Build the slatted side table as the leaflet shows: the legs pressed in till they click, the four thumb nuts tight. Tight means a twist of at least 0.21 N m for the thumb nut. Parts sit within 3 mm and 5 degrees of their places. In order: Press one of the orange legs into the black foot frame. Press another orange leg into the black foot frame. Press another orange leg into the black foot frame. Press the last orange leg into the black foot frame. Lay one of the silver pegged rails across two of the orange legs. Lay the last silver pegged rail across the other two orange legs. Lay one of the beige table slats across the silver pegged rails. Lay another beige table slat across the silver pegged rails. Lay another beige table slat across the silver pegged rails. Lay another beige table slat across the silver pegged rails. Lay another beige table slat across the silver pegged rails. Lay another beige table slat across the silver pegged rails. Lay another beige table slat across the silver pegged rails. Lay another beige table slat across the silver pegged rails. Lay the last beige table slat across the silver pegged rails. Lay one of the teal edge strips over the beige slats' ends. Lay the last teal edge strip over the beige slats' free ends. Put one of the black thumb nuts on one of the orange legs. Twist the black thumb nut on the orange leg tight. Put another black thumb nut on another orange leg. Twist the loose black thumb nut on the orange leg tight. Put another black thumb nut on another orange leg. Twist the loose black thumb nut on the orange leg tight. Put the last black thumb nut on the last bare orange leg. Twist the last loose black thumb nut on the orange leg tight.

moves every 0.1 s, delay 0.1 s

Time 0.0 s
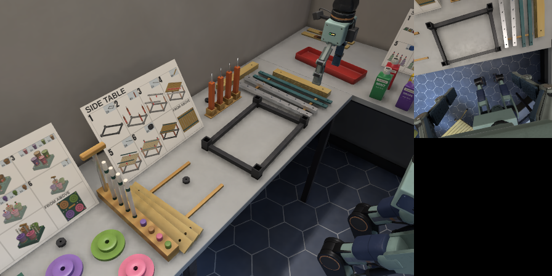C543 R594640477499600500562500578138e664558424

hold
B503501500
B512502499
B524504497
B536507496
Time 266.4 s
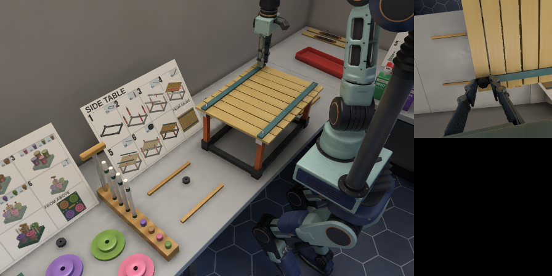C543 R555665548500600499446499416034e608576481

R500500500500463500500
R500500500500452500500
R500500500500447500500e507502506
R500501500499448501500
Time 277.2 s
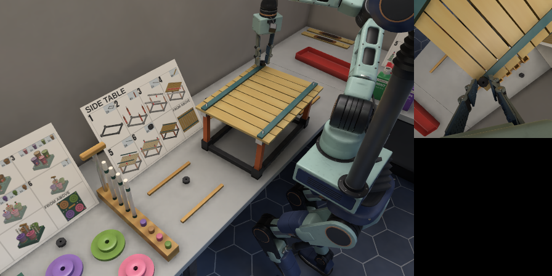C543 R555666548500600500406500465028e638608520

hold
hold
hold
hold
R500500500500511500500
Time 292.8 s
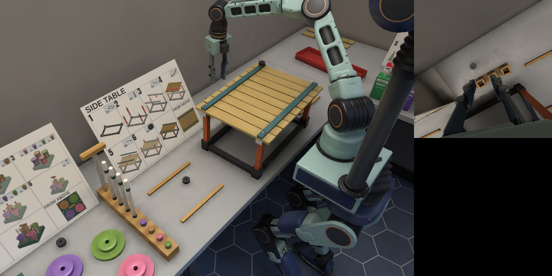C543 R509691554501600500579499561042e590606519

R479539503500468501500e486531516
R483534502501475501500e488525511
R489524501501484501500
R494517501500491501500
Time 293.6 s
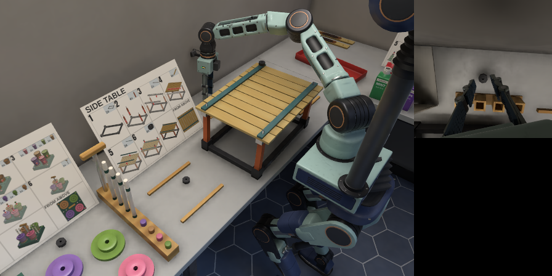C543 R499711555500600500540500592042e581622527

hold
hold
hold
R500505500
R500510500500501500500
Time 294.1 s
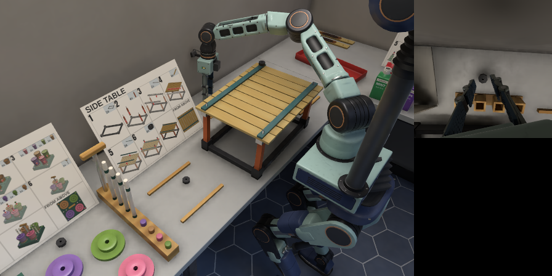C543 R499711555500600500540500592042e581622527

R500512500
R500510500
R500507499
R500505499
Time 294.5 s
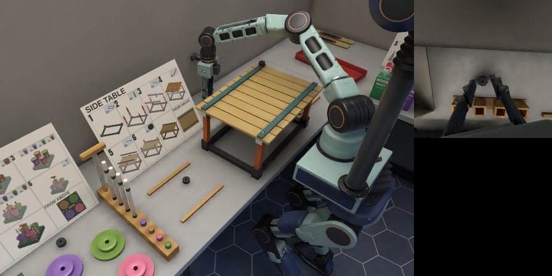C543 R499716555500600500541500591042e581624528

hold
hold
R500500500500500500460
R500500500500500500460
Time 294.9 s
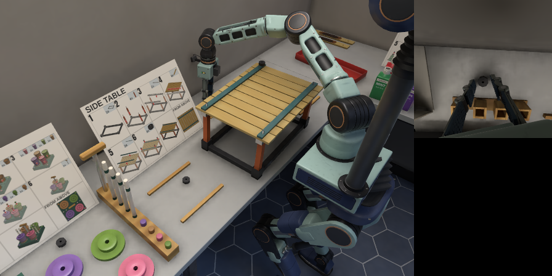C543 R499717555500600500541500591042e581624528

R500500500500500500460
R500500500500500500467
hold
hold
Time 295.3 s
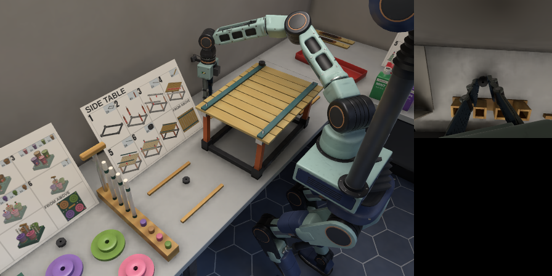C543 R499717555500600500541500591025e581624528

hold
hold
R500491500
R500481499500498500500
R500470493500492500500
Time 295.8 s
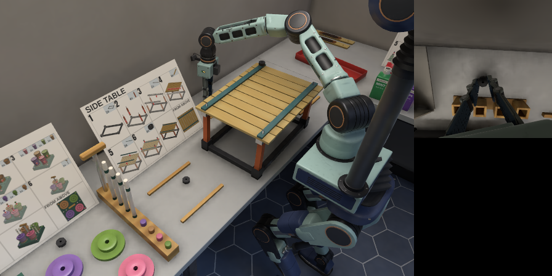C543 R499714555500600500540500592025e581624528

R500463486500485500500e506484494
R500460477500476499500e508483493
R500462471500469499500e508482492
R500466466500465499500e508483492
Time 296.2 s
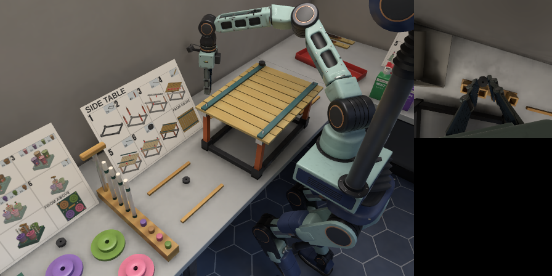C543 R499698547500600500513500599025e584617525

R500469465499464500500e508486493
R501470465499463500500e507488493
R501470465499463499500e505490494
R500471465499464499500e502492494
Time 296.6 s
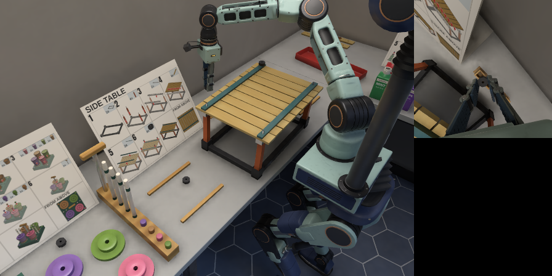C543 R500685532499600500459499591025e587609521

R499471465499463499500e501492494
R500472464500463500500e500494495
R500473465500463500500
R501474465499463499500
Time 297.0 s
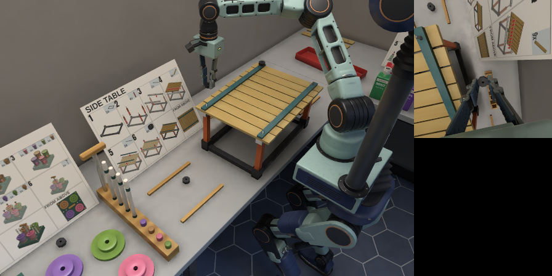C543 R500672516500600500417499555025e588606519

R500475466499464499500
R499477465500464500500e493499497
R500479465500464500500e491502498
R500482466499463499500
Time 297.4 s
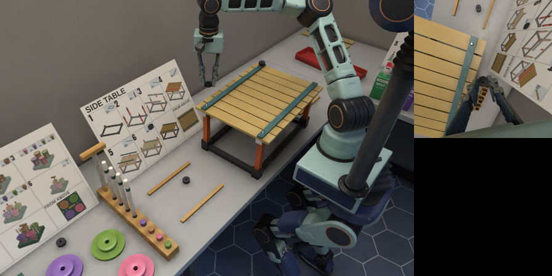C543 R500661501500600500400500502025e587604517

R500485466499463499500
R500489466500464500500
R500492466500465500500
R500497471500470500500e491498495
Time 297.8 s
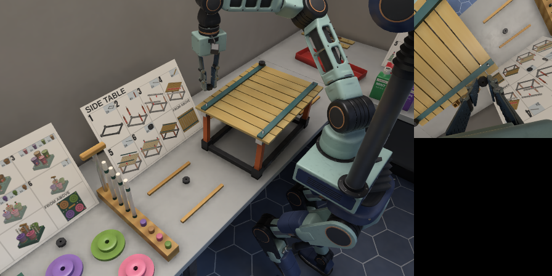C543 R500655484500600500417501444025e581604514

R500502477499476500500e494497495
R500505484499483500500
R500506490499489500500
R500505495499494500500
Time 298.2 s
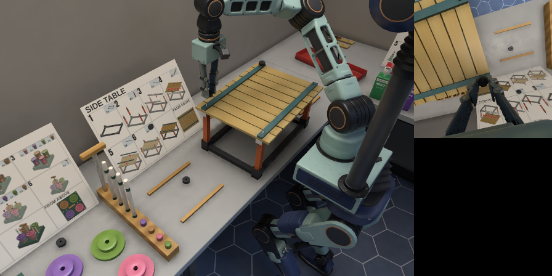C543 R500656477500600500435500424025e579604513

R500504498
hold
R500501500
hold
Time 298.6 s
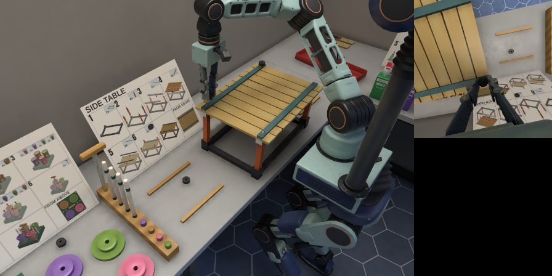C543 R500657476500600499438500422025e578605514

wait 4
R497506503501500500500
R494511505
R494512505
R496509503
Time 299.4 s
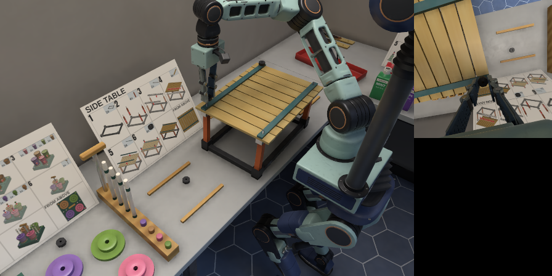C543 R499660477501600500438501422025e577606514

R498508501
R499508500501500500500
R500507500
R500506500
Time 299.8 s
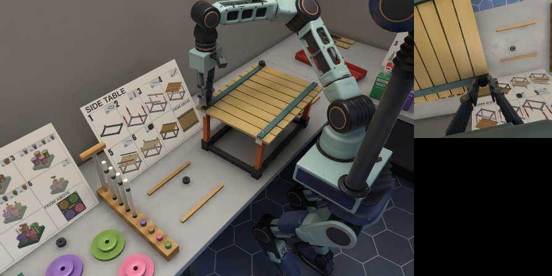C543 R498664478501600501438501422025e577607514

hold
hold
hold
hold
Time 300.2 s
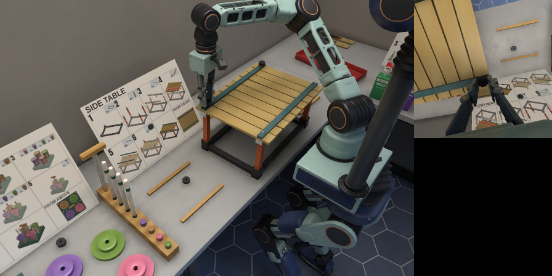C543 R498665478501600501438501422025e577607515

hold
R499501500500511500500
R500501500500524500500
R500502500500538501500e506488492
R500502500500548500500
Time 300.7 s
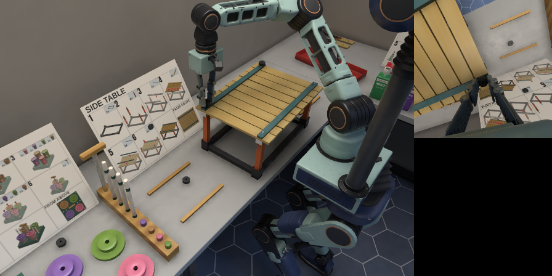C543 R498665478500600501416501446025e578604513

R499502500500553500500
R499502500501553500500e507481484
R500502500501555501500
R500502500500555501500
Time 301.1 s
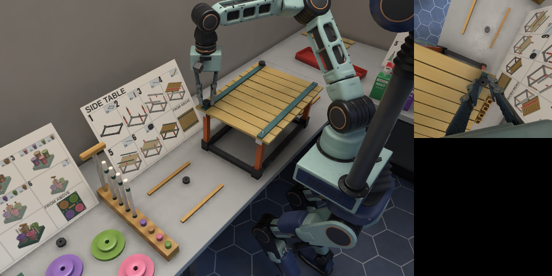C543 R498665478501600500401501513025e580598507

R499503500501553500500e505484481
R499503500501554500500
R499503500501554501500
R500503500501555501500e504486479
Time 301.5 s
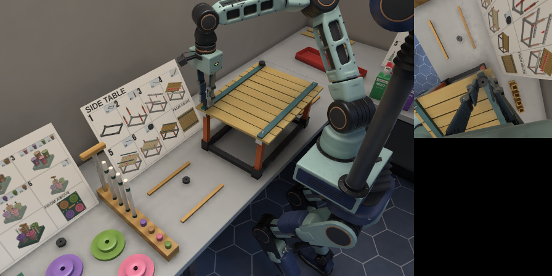C543 R498665478501600500441500581025e583590499

R499503500501554500500
R499503500501554500500
R500503500501553501500
R500503500501553500500e501491483
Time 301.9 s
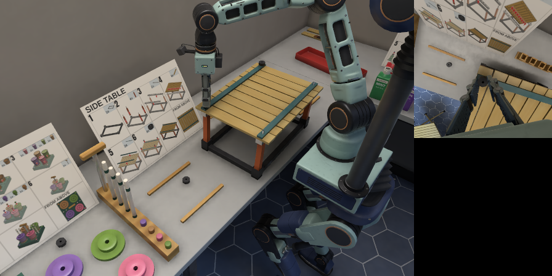C543 R498665478501600500517500599025e584584490

R500504500501554500500
R500504500502554500500
R500504500502555500500e499496485
R500504501501554500500
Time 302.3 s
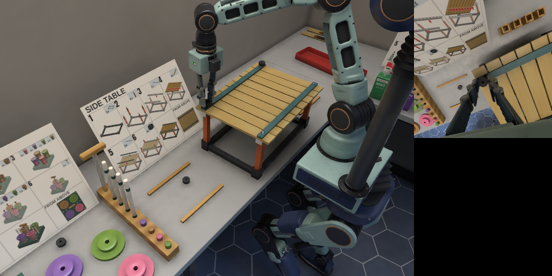C543 R498665478500600500583500556025e584581482

R500504501501555500500
R500504500501554500500
R500504500501554500500
R500504501501554500500
